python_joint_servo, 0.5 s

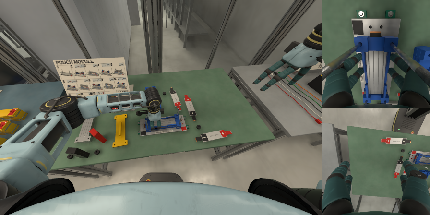R joints 90 73 -65 90 -90 115 92, 449 -440 340, 0 0 -100, -25 97 0, 112, tips 19 -66 131, 19 66 131, -19 66 131, -19 -66 131. L joints 68 23 -91 95 -111 82 81, 425 34 51, -1 -1 -100, 99 12 -1, 55, tips 19 35 131, 19 -36 131, -19 -36 131, -19 36 131. Torso joints 781. Base. Head 0 54. Camera 126 -2 621, 58 0 -81, 0 -100 0
right.servo_j([1.578, 1.275, -1.136, 1.567, -1.574, 2.009, 1.612])
right.gripper.move(0.112)
right.move_thumb(0.019, -0.066, 0.131)
right.move_index(0.019, 0.066, 0.131)
right.move_middle(-0.019, 0.066, 0.131)
right.move_ring(-0.019, -0.066, 0.131)
left.servo_j([1.189, 0.406, -1.585, 1.665, -1.932, 1.433, 1.410])
left.gripper.move(0.055)
left.move_thumb(0.019, 0.035, 0.131)
left.move_index(0.019, -0.036, 0.131)
left.move_middle(-0.019, -0.036, 0.131)
left.move_ring(-0.019, 0.036, 0.131)
torso.move(0.781)
base.move(0.000, 0.000, 0.000)
head.move(0.002, 0.950)

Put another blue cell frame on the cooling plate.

right.servo_j([1.578, 1.276, -1.136, 1.568, -1.573, 2.010, 1.612])
left.servo_j([1.187, 0.408, -1.586, 1.667, -1.935, 1.430, 1.410])
left.gripper.move(0.070)
left.move_thumb(0.019, 0.044, 0.131)
left.move_index(0.019, -0.044, 0.131)
left.move_middle(-0.019, -0.044, 0.131)
left.move_ring(-0.019, 0.044, 0.131)
